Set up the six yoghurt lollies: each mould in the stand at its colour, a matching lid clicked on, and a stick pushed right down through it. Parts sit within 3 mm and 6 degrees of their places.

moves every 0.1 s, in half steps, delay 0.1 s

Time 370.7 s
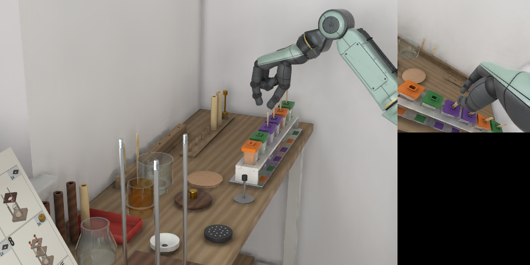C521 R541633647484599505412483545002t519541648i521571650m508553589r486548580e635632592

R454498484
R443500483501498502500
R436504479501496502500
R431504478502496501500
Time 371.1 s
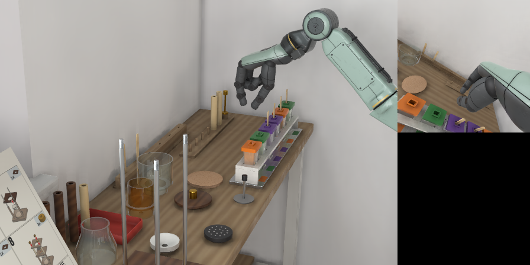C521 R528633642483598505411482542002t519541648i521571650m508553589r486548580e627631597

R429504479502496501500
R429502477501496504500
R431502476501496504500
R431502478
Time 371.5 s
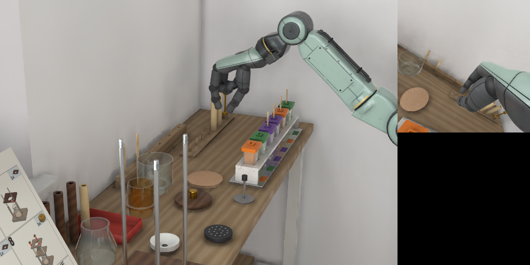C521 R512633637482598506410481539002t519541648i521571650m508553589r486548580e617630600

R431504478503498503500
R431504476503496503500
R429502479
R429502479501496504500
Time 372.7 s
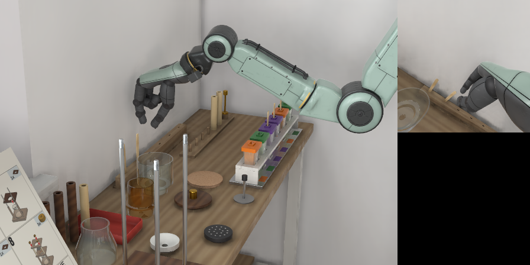C521 R467640624479597509408478533002t519541648i521571650m508553589r486548580e588620601

R477516498
R485510500
R494504502
hold
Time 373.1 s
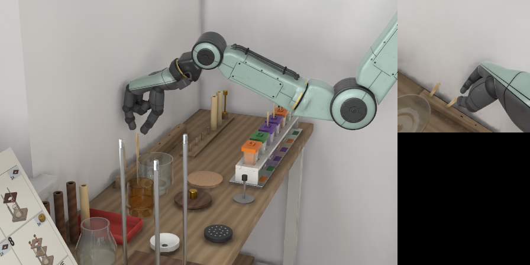C521 R463642623479597509409477533002t519541648i521571650m508553589r486548580e586619601

hold
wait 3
R501504502
R501508504
R501510504
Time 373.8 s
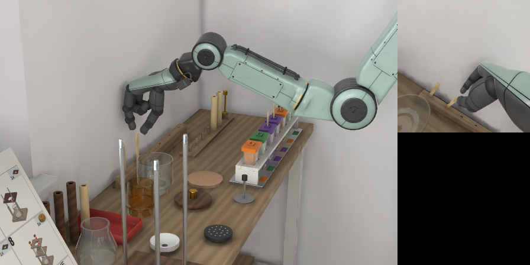C521 R463643624479597509409477534002t519541648i521571650m508553589r486548580e586619601

R501510502
R501510502
R500510500
R500508500
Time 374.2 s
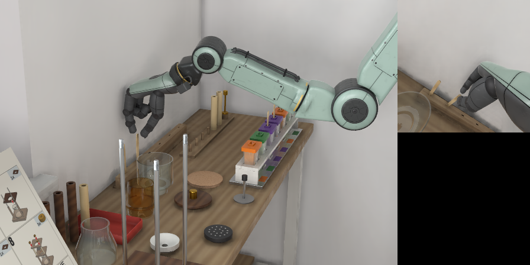C521 R463645624479597509409477534002t519541648i521571650m508553589r486548580e586620601

R500508500
R500510500
R500510500
R500510500
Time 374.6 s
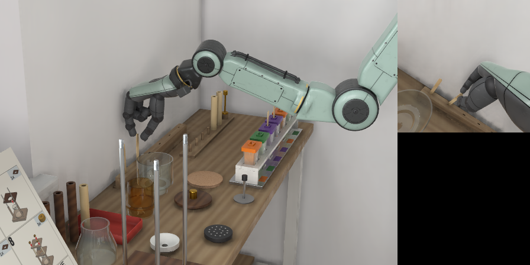C521 R463647624479597509409477533002t519541648i521571650m508553589r486548580e587620601

R500508500
hold
hold
hold
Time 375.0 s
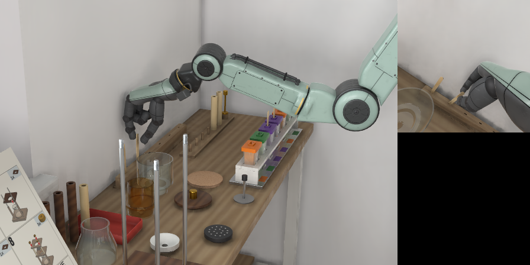C521 R463649624479597509409477533002t519541648i521571650m508553589r486548580e587620601

Rt500503500i500497500
Rt500504500
Ri500496500
Rt500503500i500496500
Rt500503500i501496500
Rt500503500i501496500
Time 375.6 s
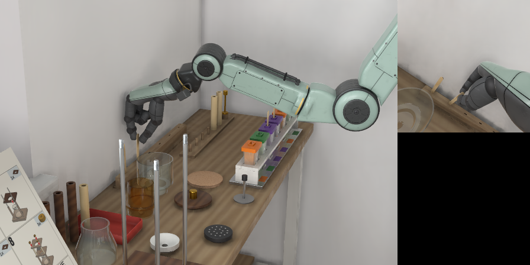C521 R463649624479597509409477534000t520545648i522567650m508553589r486548580e587620601

Rt500503500i501496500
Rt500503499i500496499
Rt501508497i501491496m500500497r500500497
Rt501514495i502486494m500500496r500500496
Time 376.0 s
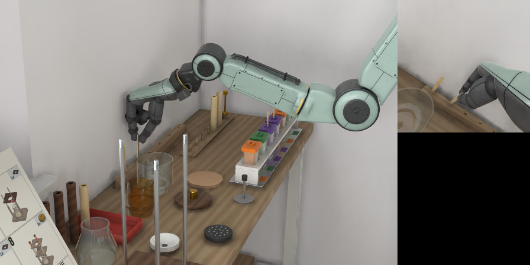C521 R463649624479597509409477534000t520547649i522564651m508553589r486548580e587620601

Rt502514495
Rm500500496r500500496
Rm500500496
Rm500500496r500500497
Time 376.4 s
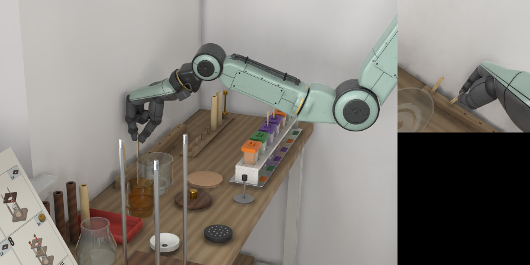C521 R463649624479597509409477534000t520548648i522564650m508553584r486548574e587620601

Rm500500496r500501497
hold
Rm500500496r500501497
hold
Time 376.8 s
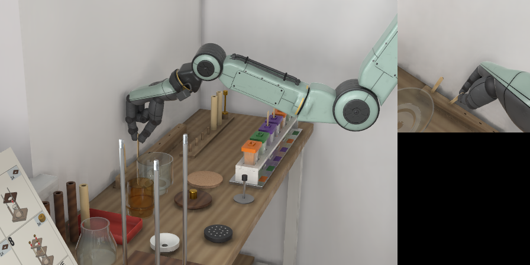C521 R463649624479597509409477534000t520548648i522564650m508553580r486549571e587620601

Rm500501497r500501497
R500496500
R500492500
R500486500r500502499
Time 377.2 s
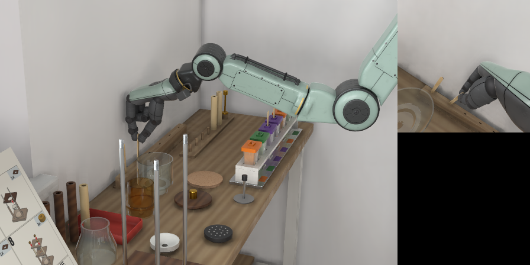C521 R463649624479597509409477534000t520548648i522564650m508554576r486550568e587620601

R500484500
R501482502
R501480502
R500476500
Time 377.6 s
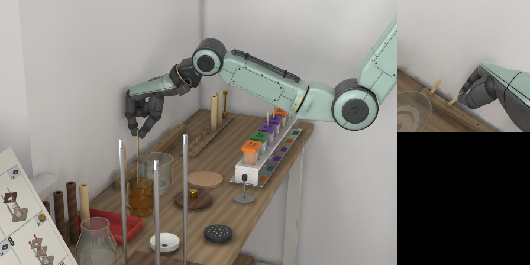C521 R463645624479597509409477534000t520548648i522564650m508554576r486552567e586619601

R502472499
R504470499
R508466498
R513458496
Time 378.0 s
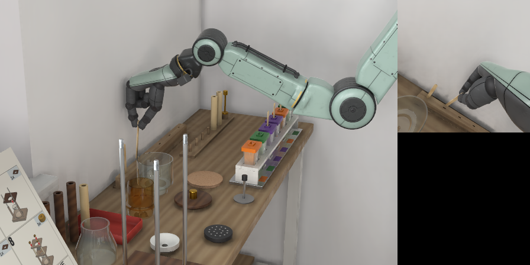C521 R464639624479597509409477534000t519548648i522564650m508554576r486552567e585619601

R519450494
R528450496499502498500
R532452497498506494500
R537458498498508492500
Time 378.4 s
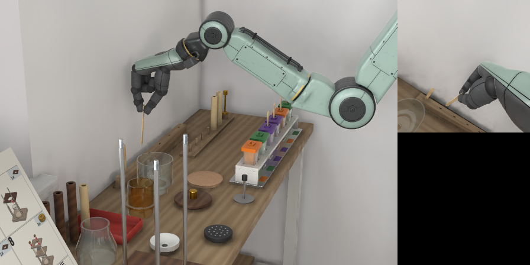C521 R469628623479597509409477535000t519548648i522564650m508554576r486552567e585619601

R541464499500510494500
R548472501500510494500
R556478505498508494500
R560486508499504496500
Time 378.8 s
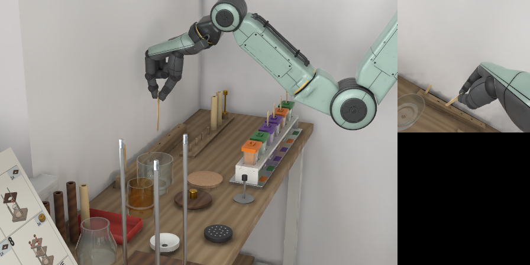C521 R479620624483598510411481541000t519548648i522564650m508554576r486552567e587620600

R565492508
R565498510
R566502512
R566502512
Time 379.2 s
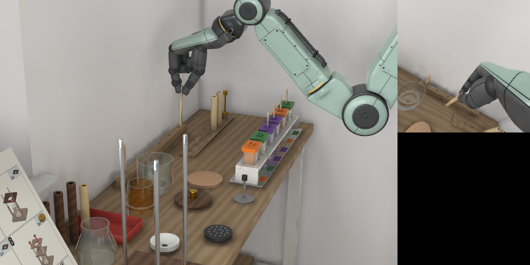C521 R492618625484598510411482542000t519548648i522564650m508554576r486552567e594623600

R566502512
R567502514
R567502514
R567500514
